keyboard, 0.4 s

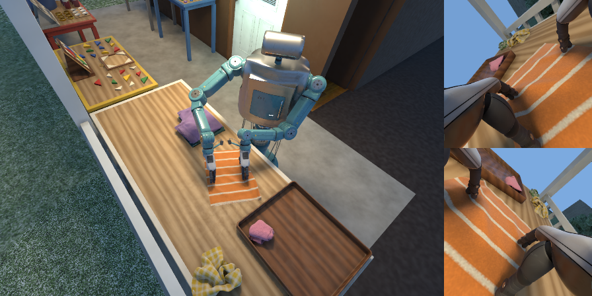R -17 1141 748, 0 100 -1, 15 -1 -99, 96, tips 15 -10 124, 21 103 125, 4 104 125. L 165 1139 774, 1 100 -1, -15 1 99, 96, tips 15 10 124, 21 -104 125, 4 -105 126. Base. Camera 1970, 3 77 64, 100 -4 0

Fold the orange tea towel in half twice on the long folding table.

R> d1 f7 L> f7
